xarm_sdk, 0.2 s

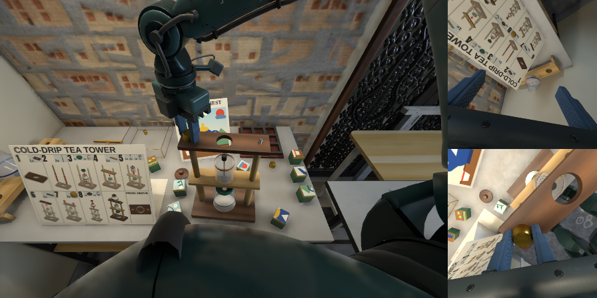R 416 -19 374, 0 0 -100, -80 -60 0, 29. L 385 398 415, 43 19 -88, -42 91 -1, 107. Base. Head -15 48. Camera 105 -20 653, 65 -17 -74, -26 -97 0
right.set_servo_cartesian([415.5, -18.5, 373.9, 179.8, -0.2, -53.4])
right.set_gripper_position(222)
left.set_servo_cartesian([384.9, 397.7, 414.9, -179.6, 28.1, -154.8])
left.set_gripper_position(829)
base.move(0.0, 0.0, 0.0)
head.move(-15.0, 48.1)

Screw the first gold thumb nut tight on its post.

right.set_servo_cartesian([415.5, -18.4, 373.9, 179.8, -0.2, -62.4])
right.set_gripper_position(176)
left.set_servo_cartesian([384.8, 397.8, 414.7, -179.6, 28.1, -154.8])
base.move(0.1, 0.2, 0.0)
head.move(-15.1, 48.0)
